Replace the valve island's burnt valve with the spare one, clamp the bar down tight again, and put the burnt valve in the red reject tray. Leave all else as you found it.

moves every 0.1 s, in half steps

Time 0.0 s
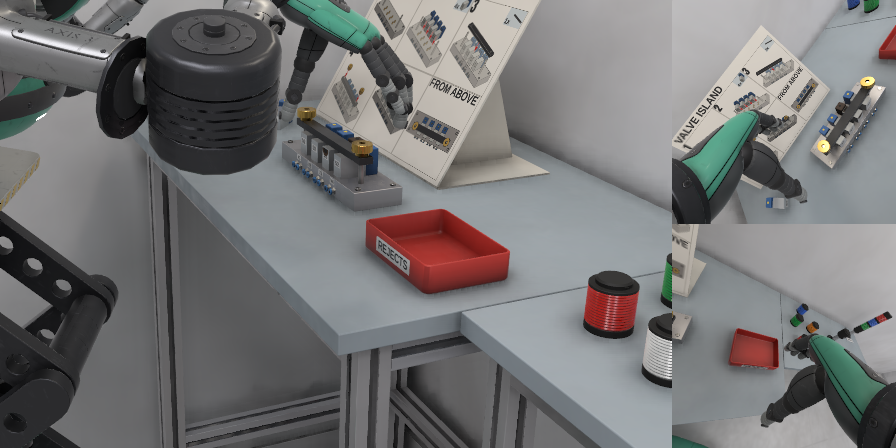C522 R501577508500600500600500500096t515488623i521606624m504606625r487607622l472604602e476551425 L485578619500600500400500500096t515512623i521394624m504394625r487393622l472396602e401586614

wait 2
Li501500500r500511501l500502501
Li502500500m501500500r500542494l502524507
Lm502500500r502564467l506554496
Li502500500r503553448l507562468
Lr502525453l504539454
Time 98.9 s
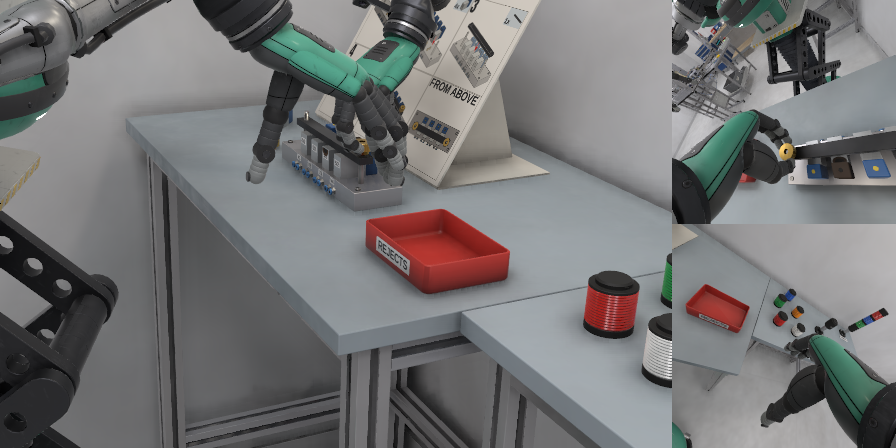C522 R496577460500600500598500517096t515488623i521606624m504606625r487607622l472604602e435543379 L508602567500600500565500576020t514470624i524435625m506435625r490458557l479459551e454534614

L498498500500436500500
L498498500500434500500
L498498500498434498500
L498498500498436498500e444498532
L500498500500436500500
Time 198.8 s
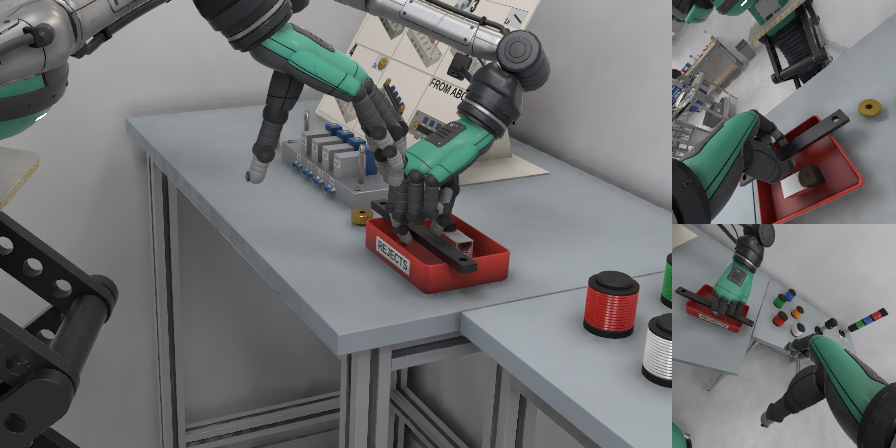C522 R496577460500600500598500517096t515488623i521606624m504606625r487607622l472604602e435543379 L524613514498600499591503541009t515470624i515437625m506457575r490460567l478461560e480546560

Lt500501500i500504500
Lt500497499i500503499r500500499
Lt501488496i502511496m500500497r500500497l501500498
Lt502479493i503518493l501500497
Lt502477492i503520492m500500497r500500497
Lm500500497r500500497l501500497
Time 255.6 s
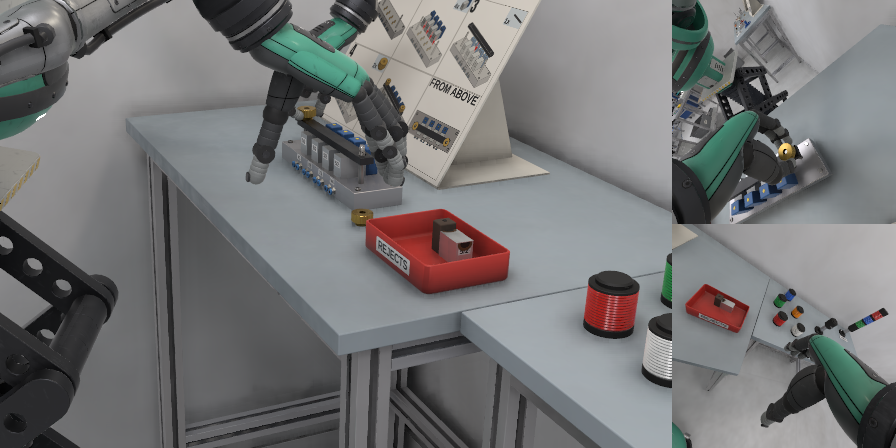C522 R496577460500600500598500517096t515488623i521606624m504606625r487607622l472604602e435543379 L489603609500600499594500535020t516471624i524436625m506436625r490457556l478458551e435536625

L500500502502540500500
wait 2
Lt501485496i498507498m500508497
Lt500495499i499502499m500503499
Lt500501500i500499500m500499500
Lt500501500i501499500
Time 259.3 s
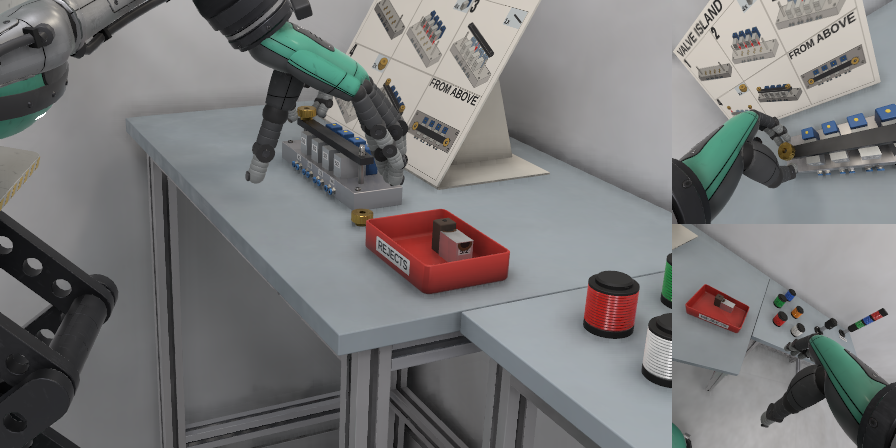C522 R496577460500600500598500517096t515488623i521606624m504606625r487607622l472604602e435544379 L488603609501600499434500425035t515478624i524428625m507429625r490460566l478460559e393547629

L502500500502402502500
L502500500502404502500
L500500500502406502500
L500498500503434503500
hold
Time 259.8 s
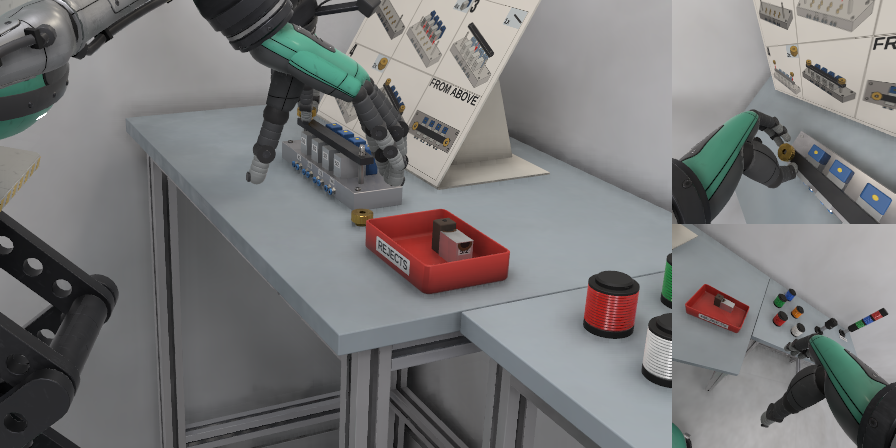C522 R496577460500600500598500517096t515488623i521606624m504606625r487607622l472604602e435544379 L489603609501600500500500400035t515478624i524428625m507429625r490460566l478460559e418540630

L498498500501494504500
Lt500499500i500502500m500502500
Lt500495500i500505500m500505500
hold
Lt500496500i500505500m500505500
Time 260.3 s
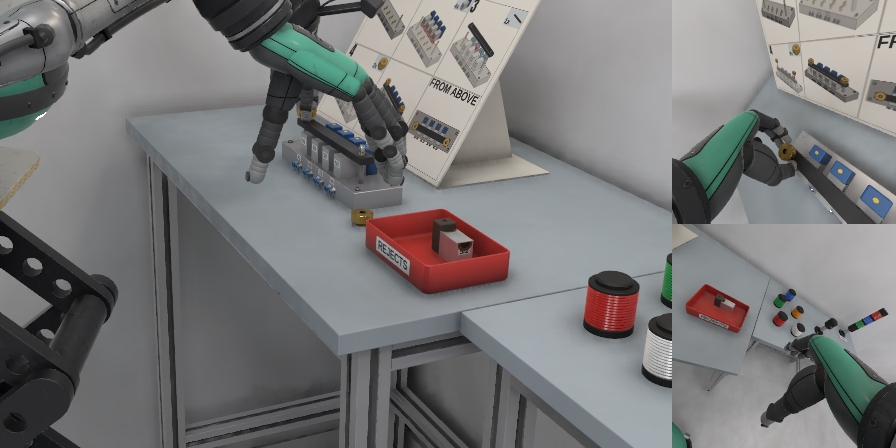C522 R496577460500600500598500517096t515488623i521606624m504606625r487607622l472604602e435544379 L489603609500600500501500400026t515474624i524433625m507433625r490460566l478460559e420540630

Lt500496500i500505500m500505500
Lt500496500i500505500m500505500
Lt500498499i500501499m500501499
Lt501490497i499504498m499504497r500500498l501500499
Lt501482494i499508497m499508496r500500497l501500497
Lt502479494i498510497m499510496
L500498500500502500500t502481494r500500497
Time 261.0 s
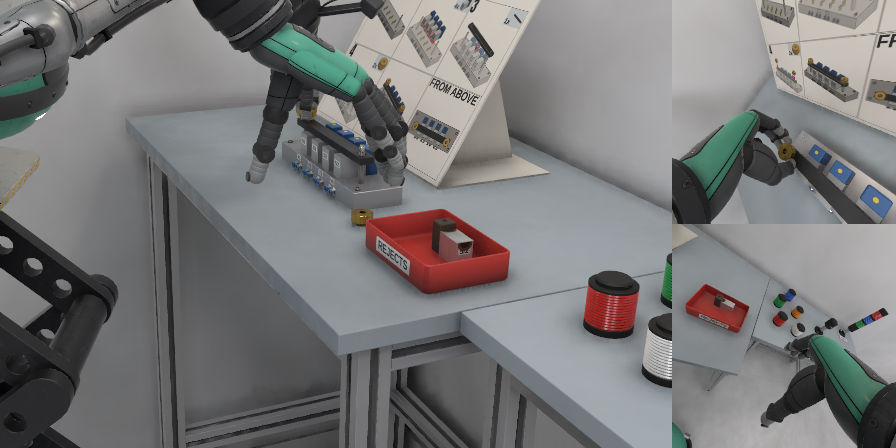C522 R496577460500600500598500517096t515488623i521606624m504606625r487607622l472604602e435544379 L489603609500600500501500400021t515471624i524435625m506436625r490460563l479460557e420540630

L500498500500520500500t502481494i498510497r500500497l500500498
L498500500498544500500l501500498
L498498500498558498500r500500497l501499498
L498498500500562498500r500499497l500499498
L500498500500562500500e427524498
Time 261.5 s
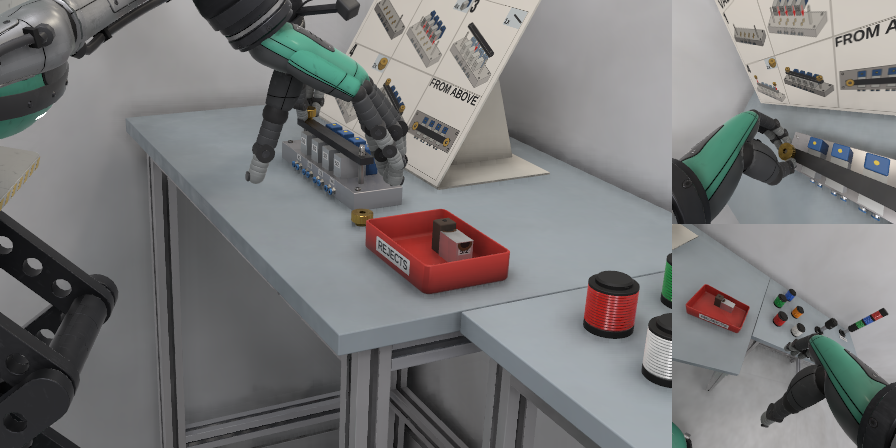C522 R496577460500600500598500517096t515488623i521606624m504606625r487607622l472604602e435544379 L489603609500600500464500407020t516471624i523435625m505436624r490460560l479460554e408542631

L500500500500564500500r500499498l500500498
L500500500500564498500
L498500500500562498500t500481494r500499498l500499498
L498500500500562500500
L498500500498562500500
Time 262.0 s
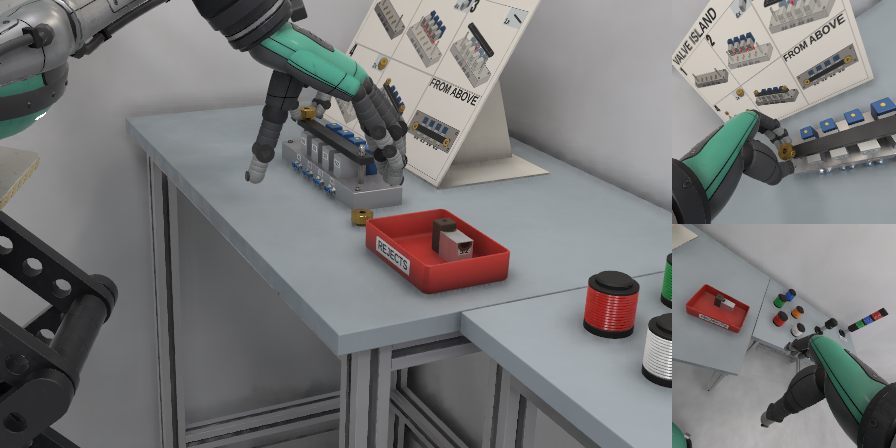C522 R496577460500600500598500517096t515488623i521606624m504606625r487607622l472604602e435544379 L489604609500600501420500441020t515471624i523435625m505436625r490459557l478459551e390547629

L498500500498562500500i499511497r499499499e450514485
L498500500500562500500
L498500500500562500500
L498500500498562500500
L498500500498564500500e492498498
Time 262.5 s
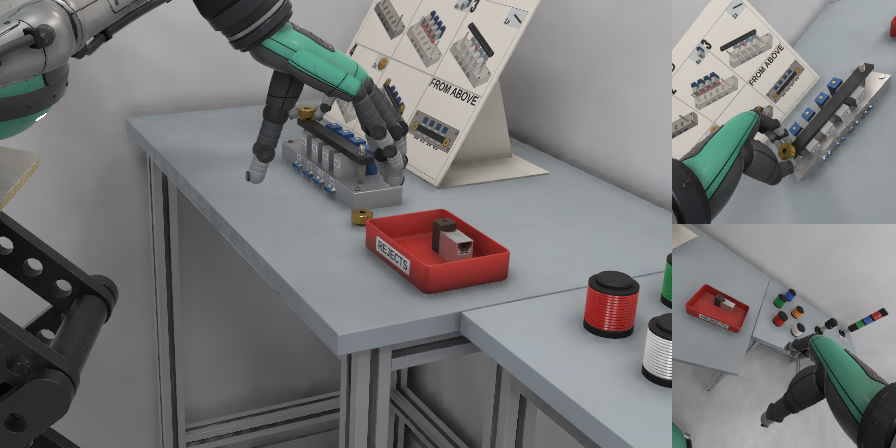C522 R496577460500600500598500517096t515488623i521606624m504606625r487607622l472604602e435544379 L489604609500600501400500493020t515471624i524435625m505436625r490458556l478458551e382548626

L498500500498564500500
L498500500500562502500
L498500500500562502500e521502507
L498500500500562502500
L498500500498564500500
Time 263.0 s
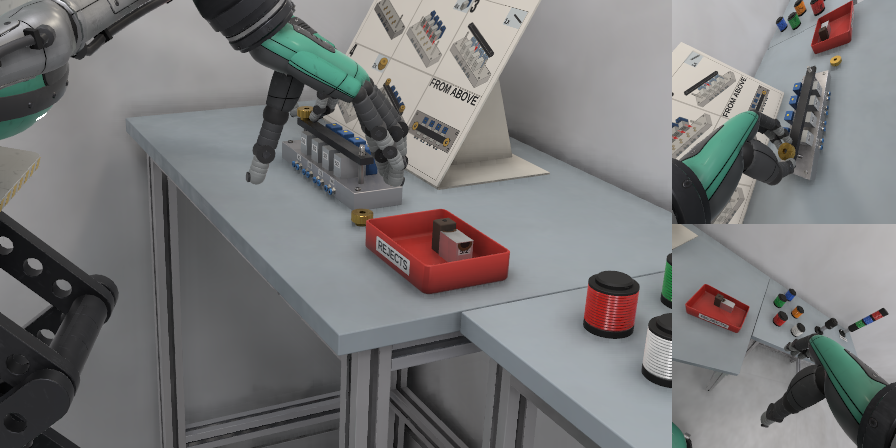C522 R496577460500600500598500517096t515488623i521606624m504606625r487607622l472604602e435544379 L489604609500600500412500547020t515471624i524435625m505436625r490458556l478458551e385548627

L498500502500564500500
L498500502500564500500
L498500500500562502500
L498500500500562502500
L498500500502564500500t501484495i498510497m501509497r500499500
